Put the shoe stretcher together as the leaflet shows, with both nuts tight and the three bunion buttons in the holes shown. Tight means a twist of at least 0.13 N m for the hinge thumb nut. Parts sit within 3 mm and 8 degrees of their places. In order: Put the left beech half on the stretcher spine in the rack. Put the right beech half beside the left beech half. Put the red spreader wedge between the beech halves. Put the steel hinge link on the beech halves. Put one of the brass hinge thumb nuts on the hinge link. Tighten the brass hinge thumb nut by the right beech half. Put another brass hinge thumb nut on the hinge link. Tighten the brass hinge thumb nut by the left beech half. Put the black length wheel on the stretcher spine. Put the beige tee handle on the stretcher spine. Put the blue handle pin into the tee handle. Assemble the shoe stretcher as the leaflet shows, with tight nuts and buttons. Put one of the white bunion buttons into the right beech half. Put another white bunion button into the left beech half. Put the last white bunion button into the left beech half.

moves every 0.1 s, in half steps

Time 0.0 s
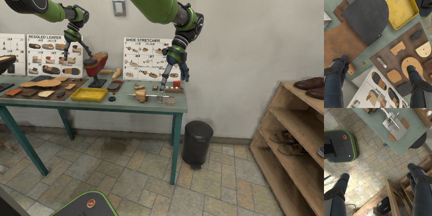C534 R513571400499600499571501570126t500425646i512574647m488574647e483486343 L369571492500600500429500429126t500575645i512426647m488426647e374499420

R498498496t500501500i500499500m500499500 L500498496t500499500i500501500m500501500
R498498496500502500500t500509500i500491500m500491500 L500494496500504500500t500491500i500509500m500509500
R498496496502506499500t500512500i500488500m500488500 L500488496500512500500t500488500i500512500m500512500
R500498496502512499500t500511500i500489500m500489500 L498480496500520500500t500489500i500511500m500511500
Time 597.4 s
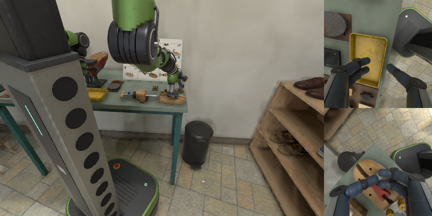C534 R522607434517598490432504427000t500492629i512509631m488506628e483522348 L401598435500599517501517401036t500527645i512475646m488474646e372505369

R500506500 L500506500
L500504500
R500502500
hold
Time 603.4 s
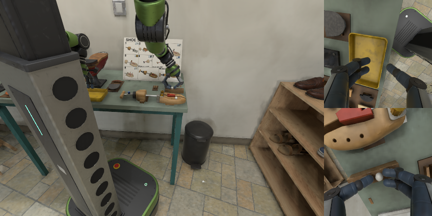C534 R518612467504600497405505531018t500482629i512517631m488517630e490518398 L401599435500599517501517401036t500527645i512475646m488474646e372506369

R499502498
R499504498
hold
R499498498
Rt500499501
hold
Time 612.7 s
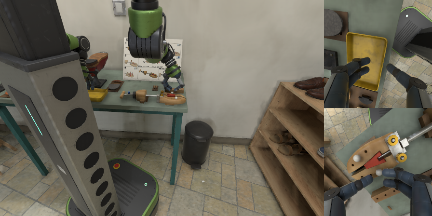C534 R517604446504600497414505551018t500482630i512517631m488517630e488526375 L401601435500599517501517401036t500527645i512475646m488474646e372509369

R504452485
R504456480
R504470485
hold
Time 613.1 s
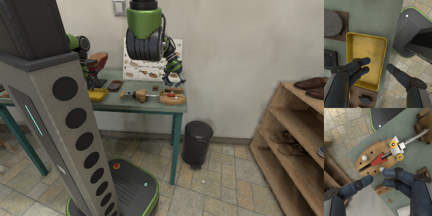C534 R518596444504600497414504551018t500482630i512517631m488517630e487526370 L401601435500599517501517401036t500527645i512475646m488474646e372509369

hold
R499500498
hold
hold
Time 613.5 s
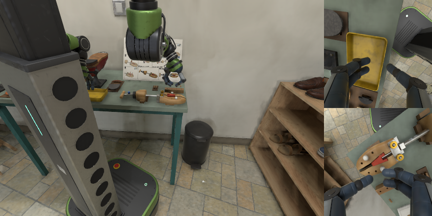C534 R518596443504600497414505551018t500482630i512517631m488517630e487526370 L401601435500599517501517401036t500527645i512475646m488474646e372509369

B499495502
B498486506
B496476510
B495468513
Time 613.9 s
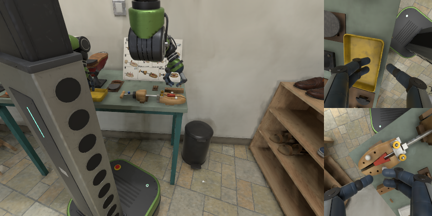C534 R520596442504600497413505550018t500482630i512517631m488517630e492526368 L403601432501599517503517401036t500527645i512475646m488474646e376509365

B493460516
B493452519
L503500497 B492446522
B491441525
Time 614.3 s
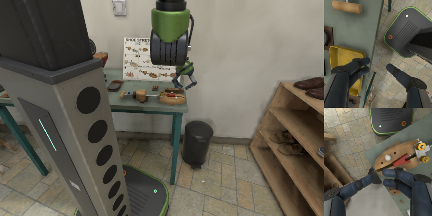C534 R533596434504600497411505545018t500482630i512517631m488517630e508526358 L416601417499599517508517402036t500527645i512475646m488474646e392509349

B490437526
B491434527
B491433528
B490433528
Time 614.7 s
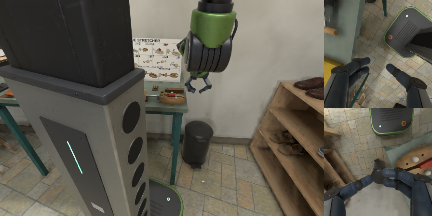C534 R550596424504600498407505537018t500482630i512517631m488517630e531526347 L435601398498599517516517403036t500527645i512475646m488474646e417509329

B490434527
B491436526
B491440525
B492445523
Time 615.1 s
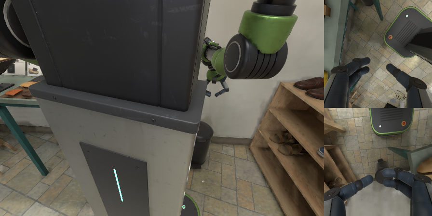C534 R568596416504600498405504530018t500482630i512517631m488517630e555526338 L456601381496598517524517404036t500527645i512475646m488474646e442509311

B493451521
B494459518
B494467514
B496475510
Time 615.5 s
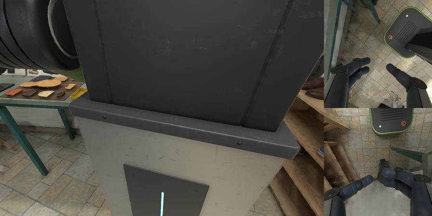C534 R580596412504600498403504525018t500482630i512517631m488517630e571526333 L470601370495598517529517406036t500527645i512475646m488474646e460509300

B497484506
B499493503
hold
hold
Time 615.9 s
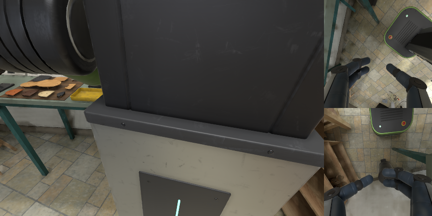C534 R582596411504600498403504523018t500482630i512517631m488517630e575526332 L473601368495598517530517406036t500527645i512475646m488474646e465509297

hold
hold
hold
R503502501500496500500t500498500i500502500m500502500 L505498515504500500500
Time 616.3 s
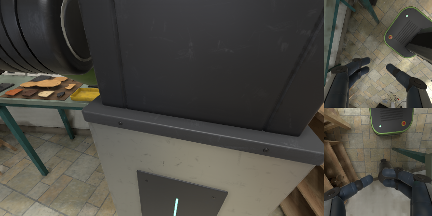C534 R582596411504600498403505524018t500482630i512517631m488517630e575526332 L472601369495599516530517406036t500527645i512475646m488474646e465509297

R503504505500494500500 L504496538507500501500
R504504509500488500500t500499500 L503490565511500499500
R505506511500486500500 L503486582513500500500
R507506510500482500500 L502482598517500499500
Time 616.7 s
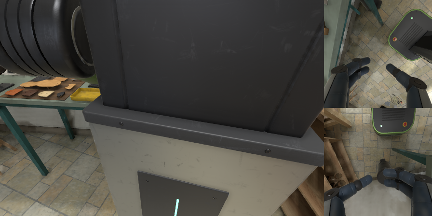C534 R583597413504600498402505518021t500480630i512518631m488519630e575526333 L473600378495597522530522407036t500527645i512475646m488474646e464512302

R508508512500480500500 L503480607520500500500
R510508513500480500500 L502474609522500499500
R509508515500480500500 L505470610522500501500
R509508515501480502500 L505466610522500499500
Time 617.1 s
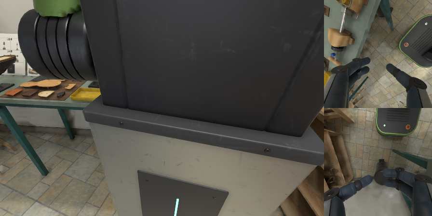C534 R584599415504600498400504506021t500480630i512518631m488519630e575526333 L474596398496594534530534411036t500527645i512475646m488474646e466517311

R509508515501480502500 L505464610520500500500
R509508515502480499500 L502460609520498500500
R509508515502478499500 L499456606520496500500
R509508514500478500500 L493452603522494499500
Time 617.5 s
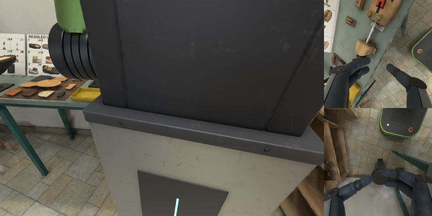C534 R586600419504600499400504493021t500480630i512518631m488519630e575526334 L474589418496589545531544416036t500527645i512475646m488474646e467522323

R510508511501480502500 L481450597522490499500
R510508511500480500500 L455454585518484501500
R508508512502480499500 L428462569513476500500
R509506514502480499500 L402474545512468501500
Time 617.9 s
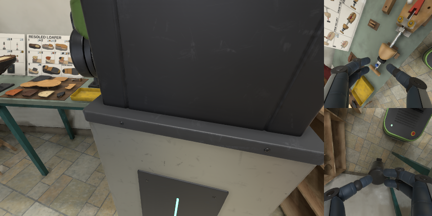C534 R588602421504600499402504480021t500480630i512518631m488519630e575526334 L468581435491584554539553424036t500527645i512475646m488474646e469524332

R509506514501480502500 L388484525509464500500
R509508514501480502500 L384492506505462502500
R509508514500478500500 L387496493503460503500
R509508514500478500500 L388498482503460503500
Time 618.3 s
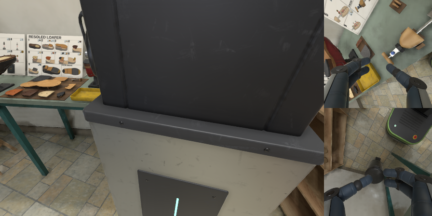C534 R589604424503600500406503467021t500480630i512518631m488519630e575526335 L447579438479582554555556437036t500527645i512475646m488474646e473525336

R509508514500480500500 L391498474503460503500
R509508514503480501500 L391498465503462503500
R507508515503480501500 L393498459503462503500
R508508512500480500500 L396498451501462502500
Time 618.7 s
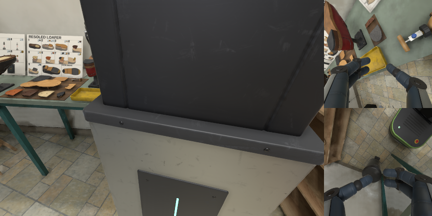C534 R591605427503600501411503455021t500480630i512518631m488519630e575526336 L427578433466580549567557453036t500527645i512475646m488474646e476525339

R509508514500480500500 L399498443501460502500
R510508513500480500500 L403502435501460502500
R509508514502478499500 L407504428502462504500
R509508514500478500500 L413504421501462502500
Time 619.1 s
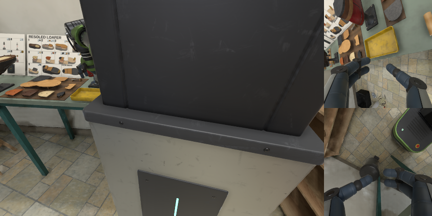C534 R592607430503600501417503444021t500480630i512518631m488519630e576526337 L409579422455580540576558471036t500527645i512475646m488474646e479525341

R509508514501480502500 L417502417501462502500
R509506514501480502500 L421502411501462502500
R509508514500480500500 L425502409499462503500
R509506514502480499500 L436502410499464503500
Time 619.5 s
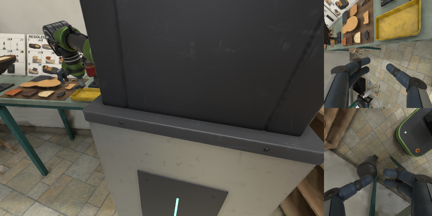C534 R593609433502600501425502434021t500480630i512518631m488519630e576526339 L394579407446579530580558489036t500527645i512475646m488474646e481525344

R508506512502482499500 L446502417499468503500
R506504508501486502500 L461502430499474503500
R504504505500490500500 L472502445501480502500
R503502503500494500500 L486502465500486500500
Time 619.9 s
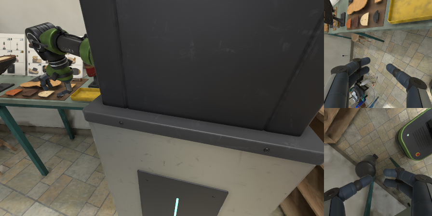C534 R595610435502600501431502427021t500480630i512518631m488519630e576525340 L386580394441578520580559503036t500527645i512475646m488474646e482525346

hold
hold
hold
hold
hold
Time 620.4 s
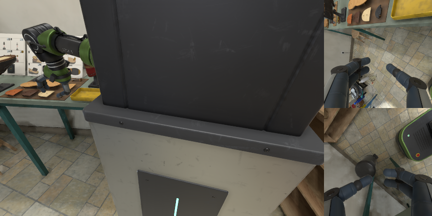C534 R595610435502600501432502426021t500480630i512518631m488519630e576525340 L385580392441579518580559506036t500527645i512475646m488474646e482525346

hold
R500498496
hold
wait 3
R500502500 L499502498
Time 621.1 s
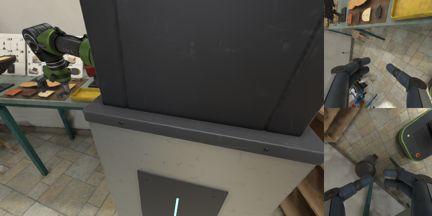C534 R595610435502600501432502426021t500480630i512518631m488519630e576525340 L385580392441579518580559506036t500527645i512475646m488474646e482525346

R500508500e500510500 L499508498e500510500
R500516500e500520500 L499518498e500520500
R501526497e499530498 L501526497e502530499
R501532497e499536498 L501532497e502536499
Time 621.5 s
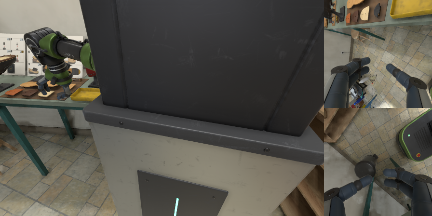C534 R595613435502600501432502426021t500480630i512518631m488519630e576528340 L385584392441579518580559506036t500527645i512475646m488474646e482528346

R501540497e500542500 L501540497e502542499
R499548498e501546502 L501550497e500546500
R499556498e500548504 L499556498e500548500
R500558500e500548504 L499558498e500550500
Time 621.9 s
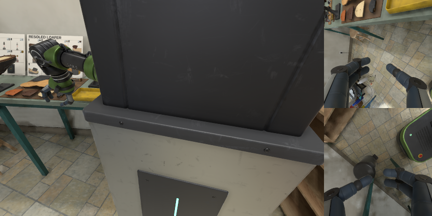C534 R595623435502600501432502426021t500480630i512518631m488519630e576536340 L385593392441579518580559506036t500527645i512475646m488474646e482536346

R501556497e501550502 L500554500e500550500
R501554497e501550502 L502552499e502550499
R501550497e500550500 L501550497e502550499
R499548498e500550500 L501550497e502550499
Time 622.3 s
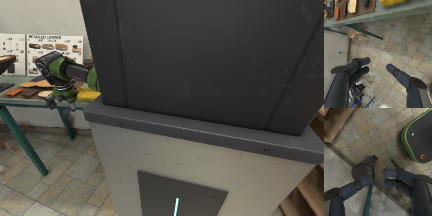C534 R595632435502600501432502426021t500480630i512518631m488519630e576545340 L385603392441579518580559506036t500527645i512475646m488474646e482545346

R500548500e500550500 L499550498e500550500
R499546498e500550500 L499546498e500550500
R500548500e500550500 L499548498e500550500
R501546497e500550500 L501546497e502550499
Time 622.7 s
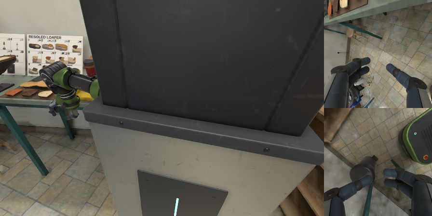C534 R595641435502600501432502426021t500480630i512518631m488519630e576554340 L385612392441579518580559506036t500527645i512475646m488474646e482554346

R501550497e500550500 L501550497e502550499
R501548497e500550500 L501548497e502550499
R500548500e500550500 L499548498e500550500
R500550500e501550502 L500550500e500550500
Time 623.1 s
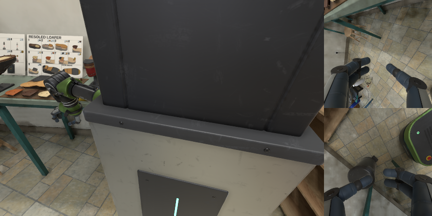C534 R595650435502600501432502426021t500480630i512518631m488519630e576563340 L385621392441579518580559506036t500527645i512475646m488474646e482563346

R500550500e500550500 L500550500e500550500
R499550498e500550500 L502548499e502550499
R499546498e499550498 L501546497e502550499
R501550497e500550500 L501550497e502550499
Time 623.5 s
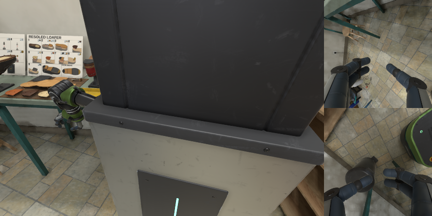C534 R595659435502600501432502426021t500480630i512518631m488519630e576572340 L385630392441579518580559506036t500527645i512475646m488474646e482572346

R501550497e500550500 L499550498e500550500
R502548499e500550500 L499548498e500550500
R500548500e500550500 L499548498e500550500
R500548500e500550500 L499548498e502550499
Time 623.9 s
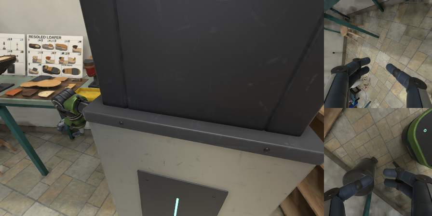C534 R595668435502600501432502426021t500480630i512518631m488519630e576581340 L385639392441579518580559506036t500527645i512475646m488474646e482581346

R499550498e500550500 L502550499e502550499
R499550498e500550500 L502550499e502550499
R501546497e499550498 L502548499e502550499
R501546497e499550498 L499546498e500550500
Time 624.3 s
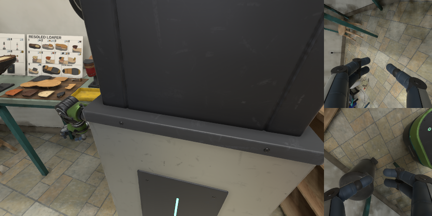C534 R595677435502600501432502426021t500480630i512518631m488519630e576590340 L385648392441579518580559506036t500527645i512475646m488474646e482590346

R502548499e500550500 L499548498e500550500
R500550500e500550500 L499548498e500550500
R500550500e501550502 L499550498e500550500
R500548500e500550500 L499548498e500550500
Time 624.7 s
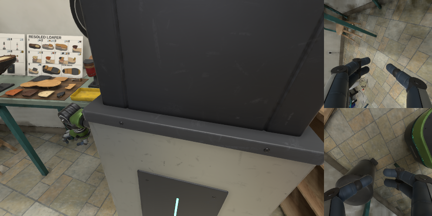C534 R595686435502600501432502426021t500480630i512518631m488519630e576599340 L385657392441579518580559506036t500527645i512475646m488474646e482599346

R499548498e500550500 L499548498e500550500
R499548498e500550500 L502550499e502550499
R499548498e500550500 L502548499e502550499
R502546499e500550500 L502546499e502550499
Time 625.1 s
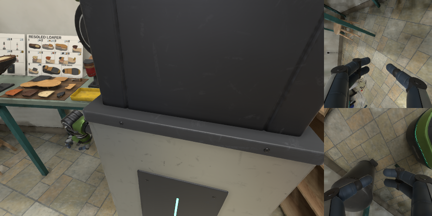C534 R595695435502600501432502426021t500480630i512518631m488519630e576608340 L385666392441579518580559506036t500527645i512475646m488474646e482608346

R502542499e501550497 L499542498e500550500
R501534497e500548496 L499534498e500548500
R499526498e500538496 L499526498e500536500
R499518498 L500518500
